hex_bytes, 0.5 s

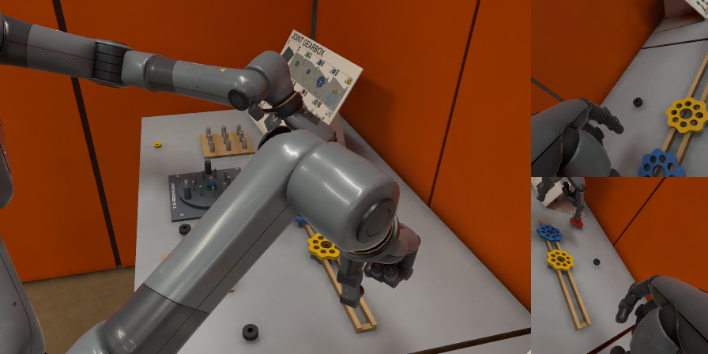R 127 397 388, 0 100 0, 68 0 73, 15, tips 17 24 108, 26 68 109, 6 44 75, -13 40 67. L 98 450 756, -1 100 1, -97 -1 26, 55, tips 17 2 124, 28 -95 125, 6 -44 75, -13 -40 67. Base. Camera 559, 0 52 85, 100 0 0

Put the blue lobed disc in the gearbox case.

7F47F8801800800800D7E8008008008008008008008008008008008008067F5AD18008008006B2800800800800800800800800800800800800800800800
